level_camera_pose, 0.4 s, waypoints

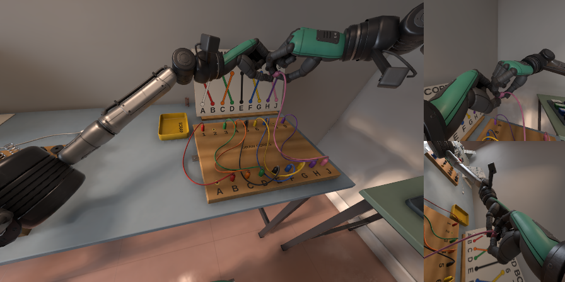R 164 119 385, -37 78 50, -88 -46 7, 2, tips 18 34 106, 19 57 108, 7 44 66, -9 41 58, -21 41 53. L 159 114 384, 88 46 -6, -39 66 -64, 1, tips 15 -34 124, 16 -57 125, 7 -45 63, -10 -43 56, -22 -42 51. Base. Camera 1165, 4 69 73, 100 -6 0
R541530346463578550412454507002t500500500i500500500m500500500r500500500l500500500 L540528346588546494461566436001t500500500i500500500m500500500r500500500l500500500 B500500500

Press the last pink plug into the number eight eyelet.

R541530346463578550412454507000t500503499i501495497m500500498r499501499l500500499 L540528346588546494461566436004t500502500i500498500l501501501
